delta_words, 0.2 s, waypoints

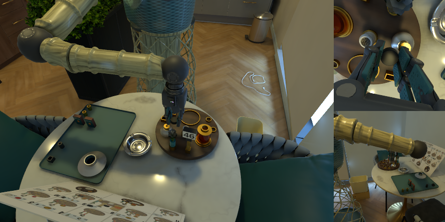R 15 576 508, 0 100 1, -96 -1 27, 28. Camera 1431, -2 72 69, 100 3 0

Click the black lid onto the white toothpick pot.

R right 35 down 4 near 13 tipaway 0 close 10
